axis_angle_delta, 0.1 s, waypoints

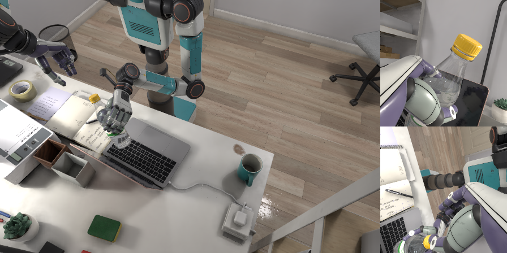R 494 -15 355, 8 48 -87, -90 -33 -27, 48, tips 15 16 122, 24 79 123, 6 79 123, -9 31 78, -18 32 70. L 524 97 200, 86 -21 -47, -44 -79 -44, 42, tips 15 -21 122, 21 -80 123, 5 -76 123, -13 -82 120, -28 -81 106. Camera 842 544 898, -52 -21 -83, -40 92 2

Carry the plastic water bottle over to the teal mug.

right position: 0.1 1.6 -3.4; rotation: 0.25 0.46 -0.85 3.5; gripper: 4.8; thumb: 0.0 0.0 0.0; index: 0.0 0.0 0.0; middle: 0.0 0.0 0.0; ring: 0.0 0.0 -0.1; little: 0.0 0.0 0.1
left position: -0.3 -2.9 -0.7; rotation: 0.80 0.08 -0.60 2.5; gripper: 2.7; thumb: 0.3 -4.2 -1.9; index: 0.0 1.8 -0.2; middle: 0.0 1.4 -0.4; ring: 0.0 0.7 -0.1; little: 0.2 0.3 0.1
